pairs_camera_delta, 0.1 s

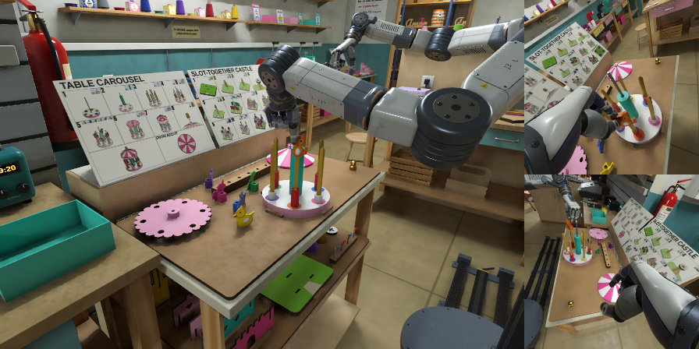R 327 -403 1231, 12 99 3, -93 13 -34, 21, tips 15 22 124, 15 72 125, 6 43 74, -10 41 66, -21 39 59. L 77 -94 814, 18 87 47, 10 46 -88, 0, tips 18 -38 124, 20 -52 126, 6 -45 63, -10 -43 56, -22 -42 51. Base. Camera 471, 0 -92 -39

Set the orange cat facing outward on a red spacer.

R: position x=+0 y=+0 z=+0 grip=-1 thumb thumb_x=+0 thumb_y=+0 thumb_z=+0 index index_x=+0 index_y=+0 index_z=+0 middle middle_x=+0 middle_y=+0 middle_z=+0 ring ring_x=+0 ring_y=+0 ring_z=+0 little little_x=+0 little_y=+0 little_z=+0 | L: position x=+0 y=+6 z=+2 rotation rx=+0.0 ry=-0.1 rz=-0.1 grip=+1 thumb thumb_x=+4 thumb_y=-14 thumb_z=-6 index index_x=-1 index_y=+15 index_z=-6 middle middle_x=+0 middle_y=+0 middle_z=+0 ring ring_x=+0 ring_y=+0 ring_z=+0 little little_x=+1 little_y=+1 little_z=+1 | base forward=+0 left=+0 turn_left=+0.0
